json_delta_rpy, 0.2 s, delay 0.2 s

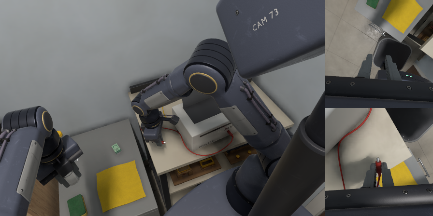R 405 -10 80, -7 -10 -99, -73 69 -1, 11. L 332 300 267, -2 1 -100, 26 -97 -1, 27. Base. Camera -61 205 825, 60 -32 -74, -54 -83 -9

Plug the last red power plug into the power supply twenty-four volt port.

{"right": {"position": {"x": -16.7, "y": -15.1, "z": 13.6}, "rotation": {"roll": 1.3, "pitch": -1.0, "yaw": 2.2}, "grip": 0.00}}
